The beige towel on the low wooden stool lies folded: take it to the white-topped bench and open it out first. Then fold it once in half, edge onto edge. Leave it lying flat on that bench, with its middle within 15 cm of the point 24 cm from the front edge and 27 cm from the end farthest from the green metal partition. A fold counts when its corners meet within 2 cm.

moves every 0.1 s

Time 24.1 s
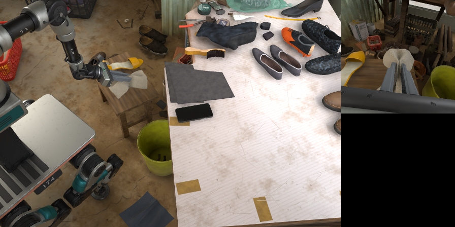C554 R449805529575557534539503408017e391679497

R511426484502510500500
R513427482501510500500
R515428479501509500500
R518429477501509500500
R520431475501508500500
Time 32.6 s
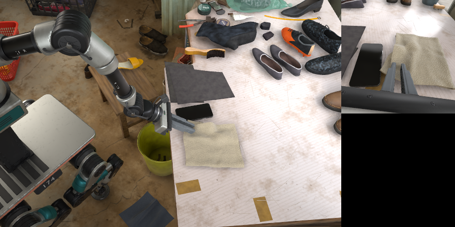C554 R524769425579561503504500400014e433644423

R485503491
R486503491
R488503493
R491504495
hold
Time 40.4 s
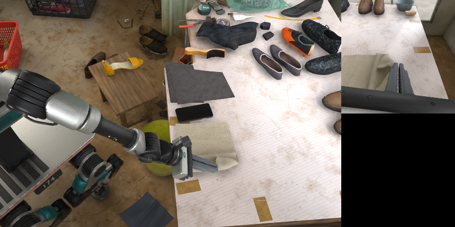C554 R540751370578562506501508400004e418648368

R509516435503502497500
R509522437503503497500
R507531441503504496500
R505537450503504496500
R503537463503504497500
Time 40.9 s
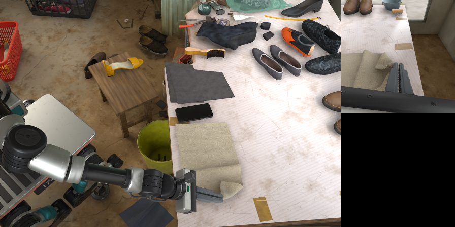C554 R543758348580559505498512401004e406682352

R501532476502503498500
R501521487
R501511495501501499500
hold
hold
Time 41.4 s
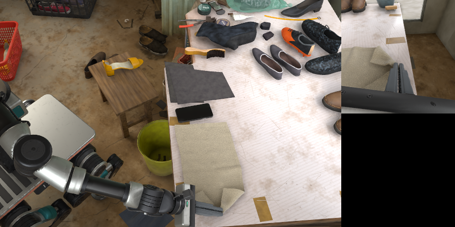C554 R544768340582557505495514401004e405696355

hold
R500500500
R500500500500500500518
hold
hold
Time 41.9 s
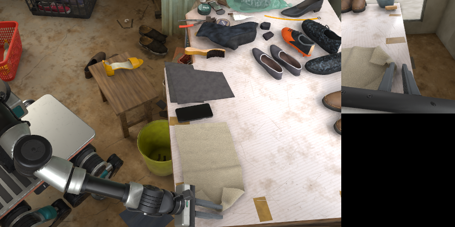C554 R544768340582557505495514401022e405696355

hold
R500495501499500500500
R500487501497499500500
R502479509494498499500
R505474522490496499500
R507477540490495499500
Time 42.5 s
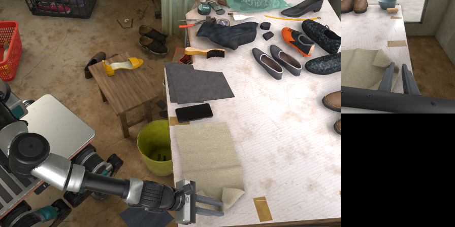C554 R544763342582557503497509400022e406688353

R509483553491495499500
R509492558494497499500
R510501561e546447559
R509510556497500500500e539470558
R507521545e529494547
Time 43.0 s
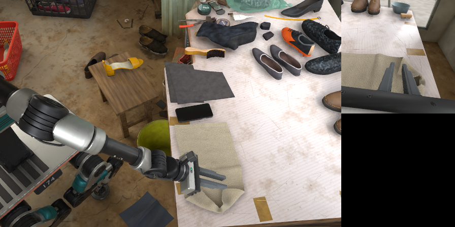C554 R548760365583556502502501400022e422664369

R507527530
R509525507
R512518489
R513509476
R514503470
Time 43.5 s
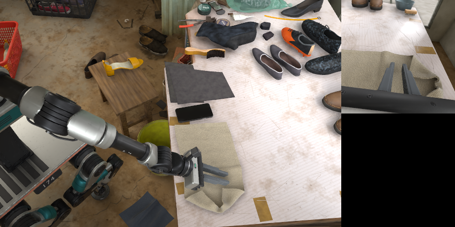C554 R553768370583556501502500400022e425674374

R514500464500501500500
R514499460500504500500
R510500460500508500500
R508500467500511500500
R507499475500514500500
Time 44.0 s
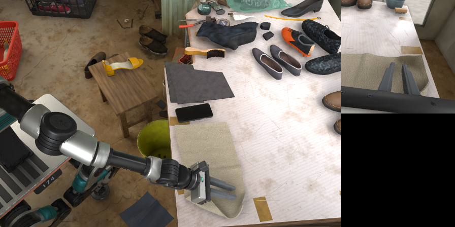C554 R557769356582557497496500400022e420690371

R507495479500514499500
R502483474500512499500
R493474469
R481472474500500501500
R470478486500492503500
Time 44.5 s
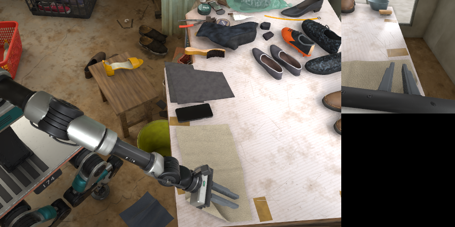C554 R557763346582556486483500401022e425678375

R466482504500488503500
R464485520500487502500
R464489531500489501500e494443497
R460499541
R458506548501496501500
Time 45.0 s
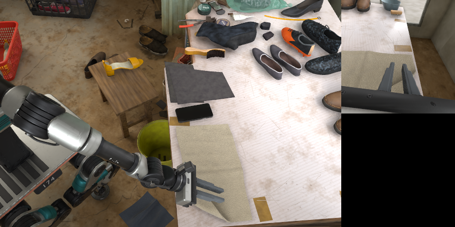C554 R543758352581558498497500400022e420658367

R459513551
R462520549
R471526538499500501500
R480527520
R488522497
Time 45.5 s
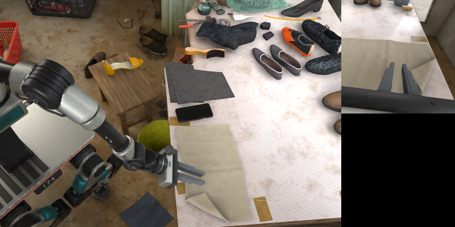C554 R529765369581559498498500400022e426649380

R493515480
R497506468
R499502462
R499500459
R497499456
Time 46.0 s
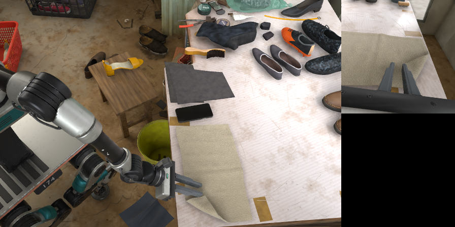C554 R528768358581559498498500400022e423653373

R497497454
R498493454
R509487456
R522483459
R538486472
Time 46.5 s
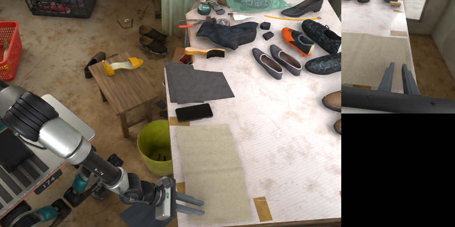C554 R529765341581559499499500400022e416658362

R549493486
R545503500
R533511506
R518511505
R509508503
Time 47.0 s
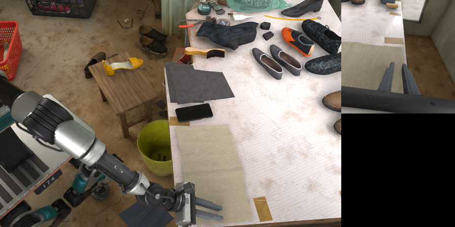C554 R544766338580559499498500400022e422672368

hold
hold
R500501501
hold
hold
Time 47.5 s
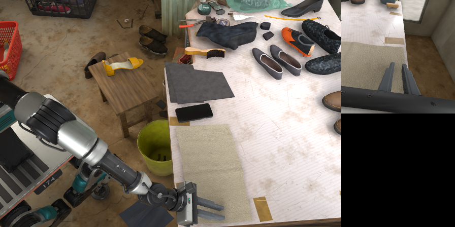C554 R545767339581559498498500400022e422673369

hold
R500500499
R501501497
R502501495
R503502494
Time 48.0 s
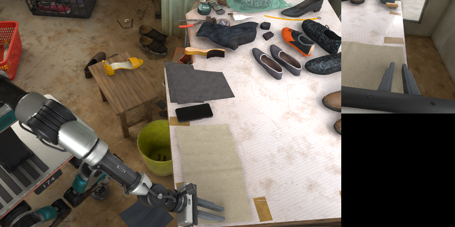C554 R545767338581559498498500400022e422674370

R504501493
R504502493
R504502494
R502505496
R501506498
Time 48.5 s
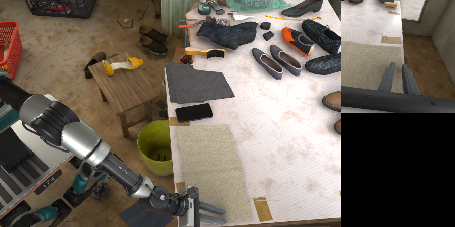C554 R546768335581559498498500400022e423679372

R500507499
R500508500
R500508500
R500509500
R500500500
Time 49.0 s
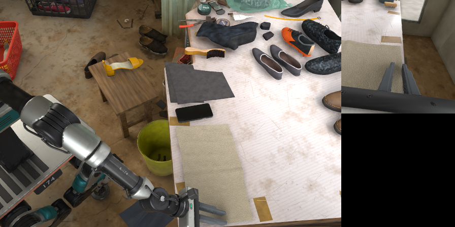C554 R547769335581558499498500400022e423682372

hold
hold
hold
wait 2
R499501500500500500497
hold
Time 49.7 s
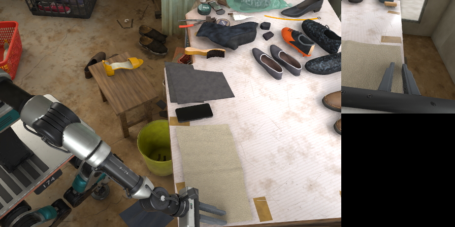C554 R546769335581559498498500400022e423681372

R499501500500500500497
R500501500500500500497
hold
R500501500500500500497
hold
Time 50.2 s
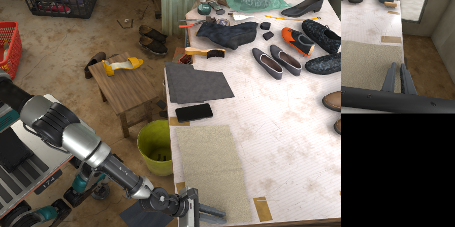C554 R546769335581559498498500400013e423681372

R500501501500500500497
hold
R500501501500500501497
hold
R500501500500500501497
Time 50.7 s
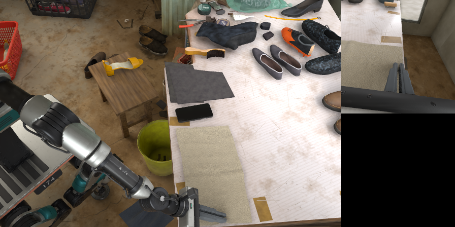C554 R546769335581559498498500400006e423681372

hold
hold
R500501500500500500500
hold
R500501500500500500507
hold
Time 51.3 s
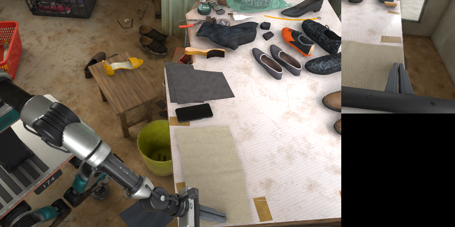C554 R546769335581559498498500400004e423681372

hold
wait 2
R499494504500499500500
R499486509499498500500
R498473519498497500500
R497464530497496501500
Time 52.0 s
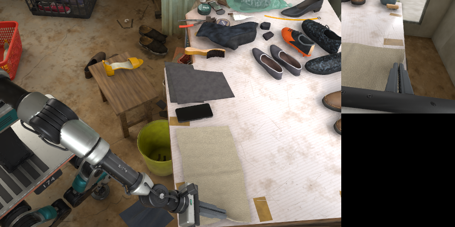C554 R546764338581558499500498400004e423675371

R495462543496496501500
R493466553497495501500
R492474560497495501500
R492480561498495501500
R492486563497496501500
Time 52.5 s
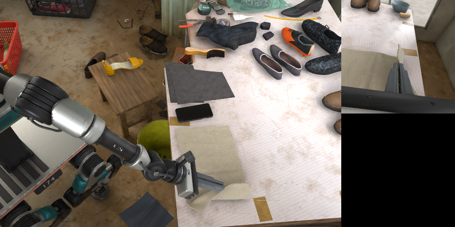C554 R544753359581559501506494400004e422654371

R492490562497496501500
R492492564497497500500
R492494564497497500500
R492496565497497500500
R493497565497496500500
